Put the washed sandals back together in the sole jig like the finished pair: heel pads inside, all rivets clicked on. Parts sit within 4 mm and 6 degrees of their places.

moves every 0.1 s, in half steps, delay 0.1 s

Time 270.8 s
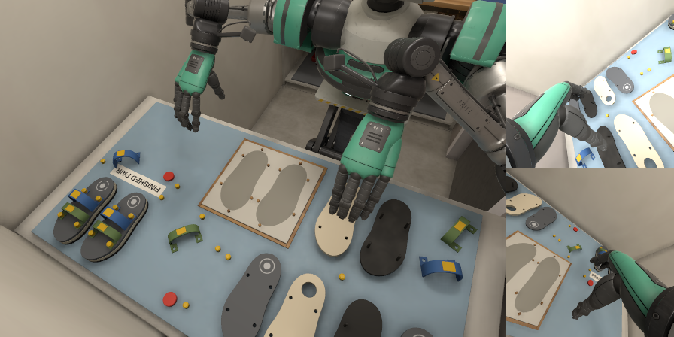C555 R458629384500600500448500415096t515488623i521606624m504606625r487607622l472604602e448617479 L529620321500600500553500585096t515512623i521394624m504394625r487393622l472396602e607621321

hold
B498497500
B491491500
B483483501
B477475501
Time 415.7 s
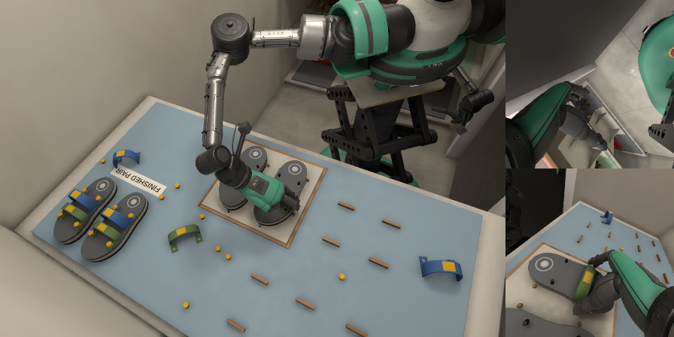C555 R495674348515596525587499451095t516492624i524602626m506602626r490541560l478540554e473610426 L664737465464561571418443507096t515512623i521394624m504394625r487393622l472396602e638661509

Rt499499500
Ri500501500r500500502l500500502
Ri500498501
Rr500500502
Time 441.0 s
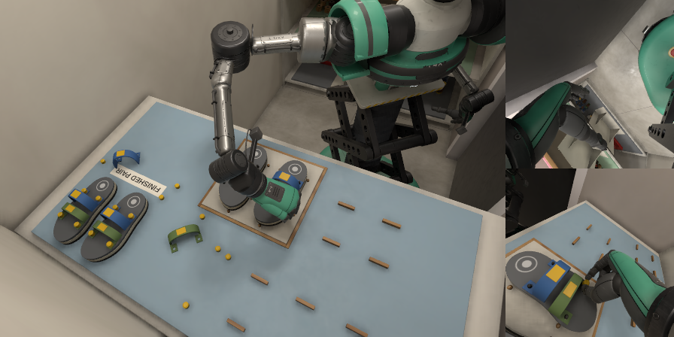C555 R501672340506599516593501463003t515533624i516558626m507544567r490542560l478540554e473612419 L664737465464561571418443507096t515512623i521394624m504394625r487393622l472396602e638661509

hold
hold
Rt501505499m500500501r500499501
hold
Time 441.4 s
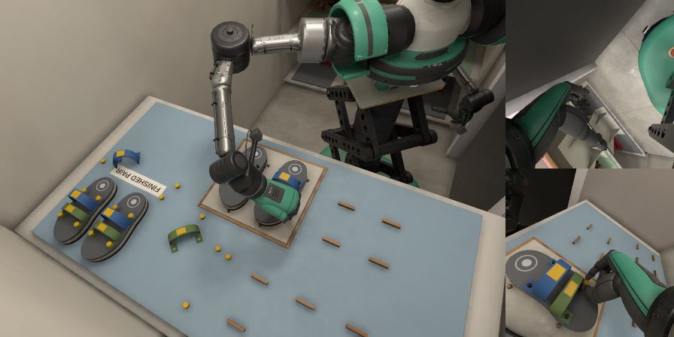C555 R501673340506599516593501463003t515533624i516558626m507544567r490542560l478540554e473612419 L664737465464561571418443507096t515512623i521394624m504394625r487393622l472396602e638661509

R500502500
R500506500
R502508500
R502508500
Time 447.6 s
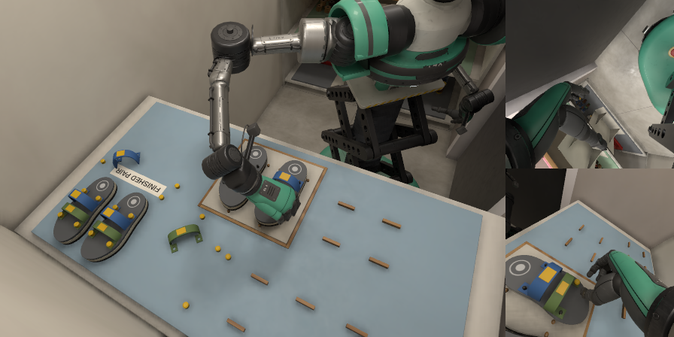C555 R497665335508599515587501451013t515527625i515566625m506543574r490540566l479539559e473611420 L664737465464561571418443507096t515512623i521394624m504394625r487393622l472396602e638661509

R472488479500534500500
R474496479500534500500
R476502479498534500500
R474504479498534500500
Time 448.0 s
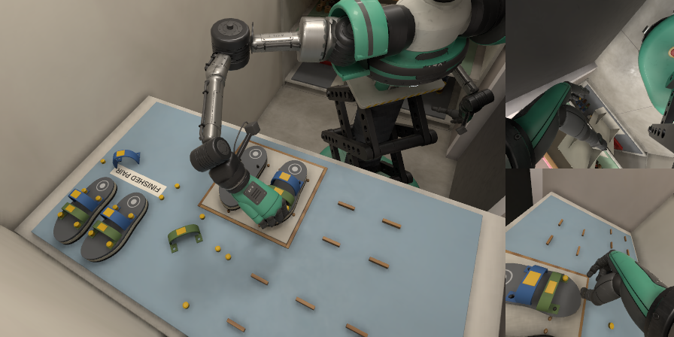C555 R492663331512598513572501431013t515527625i515566625m506543574r490540566l479539559e473610422 L664737465464561571418443507096t515512623i521394624m504394625r487393622l472396602e638661509

R474502481500534500500
R474502481500534500500
R474502479500534500500
R472504479500534502500
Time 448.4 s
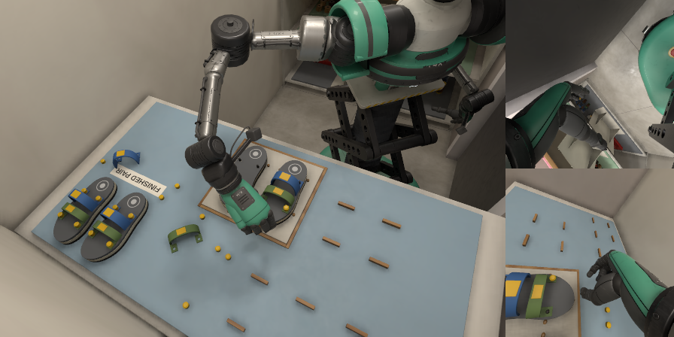C555 R486663326515598510553500415013t515527625i515566625m506543574r490540566l479539559e474609423 L664737465464561571418443507096t515512623i521394624m504394625r487393622l472396602e638661509

R472504481500534502500
R472504481498534500500
R474502479498534500500
R476502479500534502500
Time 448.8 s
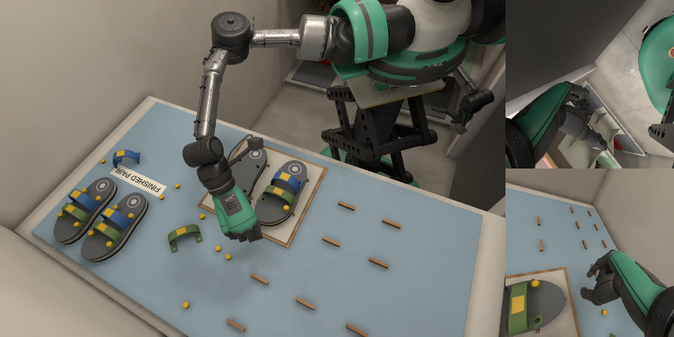C555 R480664321517598505530500404013t515527625i515566625m506543574r490540566l479539559e474608423 L664737465464561571418443507096t515512623i521394624m504394625r487393622l472396602e638661509

R474504479500534502500e500500500
R472504481500534500500
R472504481500534500500
R472504481500534502500
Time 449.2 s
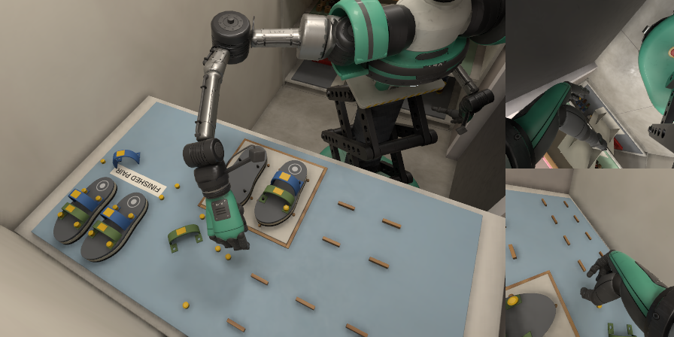C555 R475665317518598502505501400013t515527625i515566625m506543574r490540566l479539559e474607423 L664737465464561571418443507096t515512623i521394624m504394625r487393622l472396602e638661509

R472502479500534502500
R472500479498534500500
R474504479498534500500
R475506477500534502500
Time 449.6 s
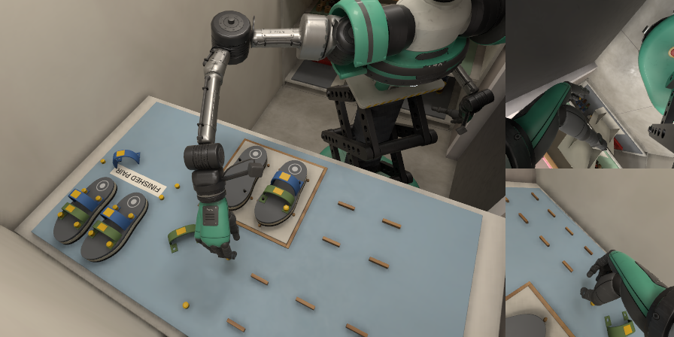C555 R468666312517598497479500402013t515527625i515566625m506543574r490540566l479539559e474606420 L664737465464561571418443507096t515512623i521394624m504394625r487393622l472396602e638661509

R475506477500534502500
R474504479500534500500
R474504481500534500500
R476504481500534500500
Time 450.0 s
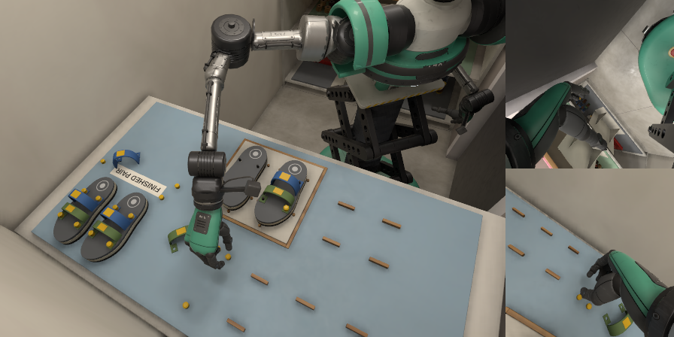C555 R463667307516598493456501410013t515527625i515566625m506543574r490540566l479539559e474608416 L664737465464561571418443507096t515512623i521394624m504394625r487393622l472396602e638661509

R474504483500534502500
R476504481500534502500
R476502481500534500500
R476504481500534500500
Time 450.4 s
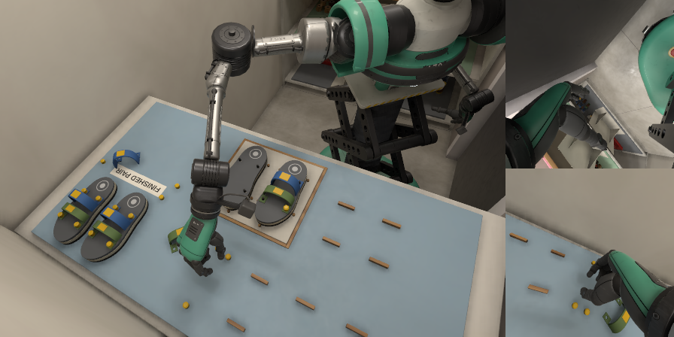C555 R457668303513599489435500424013t515527625i515566625m506543574r490540566l479539559e475611411 L664737465464561570418443507096t515512623i521394624m504394625r487393622l472396602e638661509

R476504481500534500500
R476504479500534502500
R476504479500534502500
R476504479500534500500
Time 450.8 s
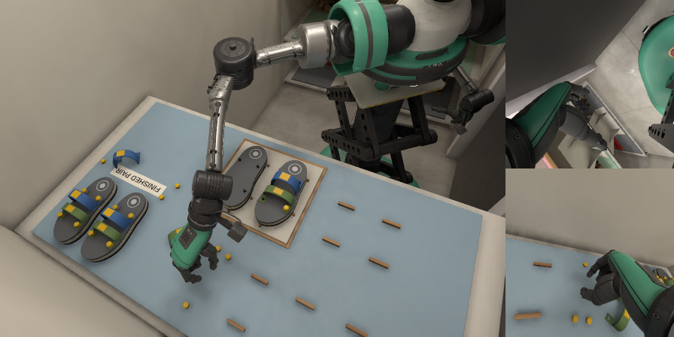C555 R452669299510599486418500443013t515527625i515566625m506543574r490540566l479539559e476618404 L664737465464561570418443507096t515512623i521394624m504394625r487393622l472396602e638661509

R474506479500534500500
R475508477500532502500
R475512477500524502500
R475516477500516500500
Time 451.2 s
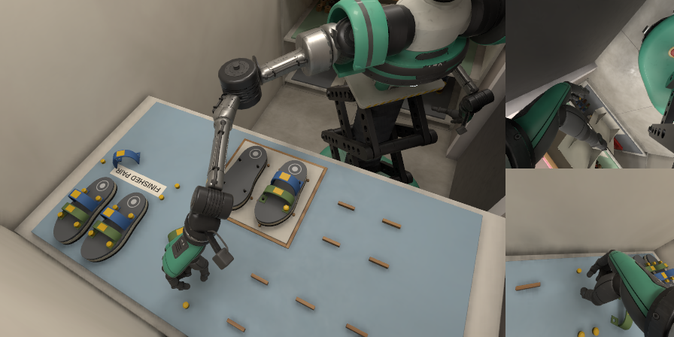C555 R446670294507598484407501464013t515527625i515566625m506543574r490540566l479539559e480626395 L664737465464561570418443507096t515512623i521394624m504394625r487393622l472396602e638661509

R475520477
R479522475500502502500
R483522476e522510468
R488520480
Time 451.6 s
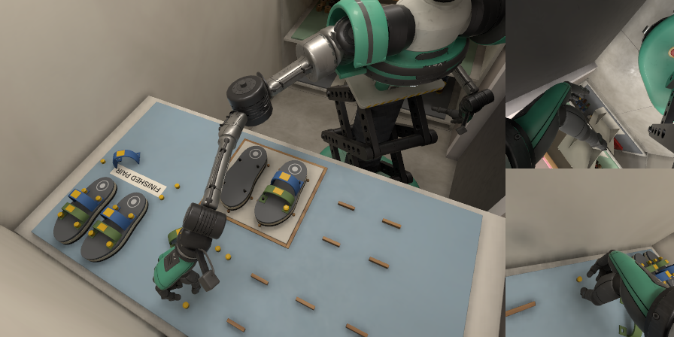C555 R441675289506599484405501469013t515527625i515566625m506543574r490540566l479539559e485630387 L664737465464561571418443507096t515512623i521394624m504394625r487393622l472396602e638661509

R493514489
R497512496
hold
hold
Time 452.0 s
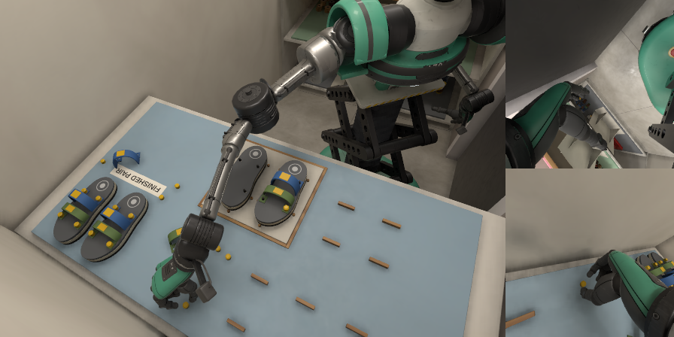C555 R440678287506599484405500469013t515527625i515566625m506543574r490540566l479539559e487631384 L664737465464561571418443507096t515512623i521394624m504394625r487393622l472396602e638661509

hold
R500504502
R500508502
R500512500
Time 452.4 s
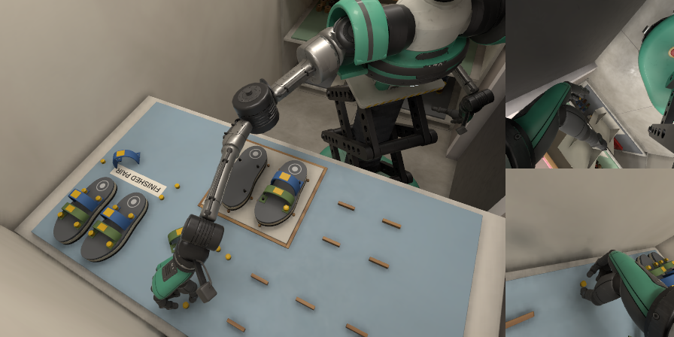C555 R440679287506599484405500469013t515527625i515566625m506543574r490540566l479539559e487631385 L664737465464561571418443507096t515512623i521394624m504394625r487393622l472396602e638661509

R500516500
R498516500
R498514500
R500510500
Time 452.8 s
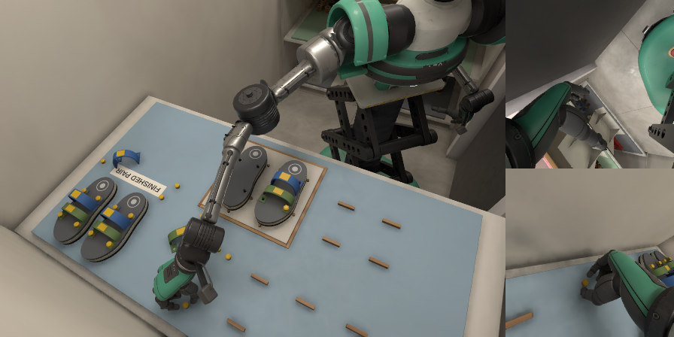C555 R439682287506599484405500469013t515527625i515566625m506543574r490540566l479539559e487632384 L664737465464561571418443507096t515512623i521394624m504394625r487393622l472396602e638661509

R502506498
hold
R500502500
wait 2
R500502498t501501500
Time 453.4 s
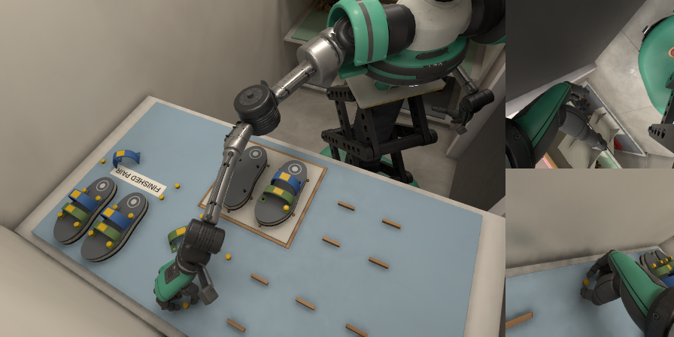C555 R439683287506599484405500469013t515527625i515566625m506543574r490540566l479539559e487632384 L664737465464561570418443507096t515512623i521394624m504394625r487393622l472396602e638661509

R500504498t501506499i501495499m500500499r500500499
Rt501507499i501494499m500500497r500500497l500500497
Ri500495499
Rt500498500i499502500m500500502r500500501l500500501
